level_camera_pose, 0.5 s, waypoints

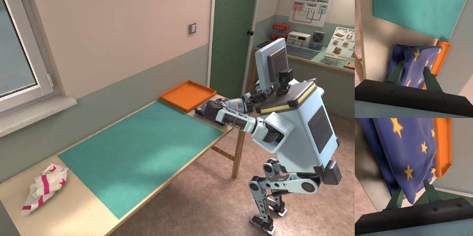R 452 1021 1585, -56 64 52, -47 -76 44, 50. L 321 1020 1442, -56 65 52, -47 -76 44, 51. Base. Camera 1091, -1 58 81, 100 2 0
R613755646444564552453424544050 L580755611444565552453424544051 B500500500

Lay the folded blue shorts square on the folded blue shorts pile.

R616754643449572547447431549053 L583754607450573547447431550051
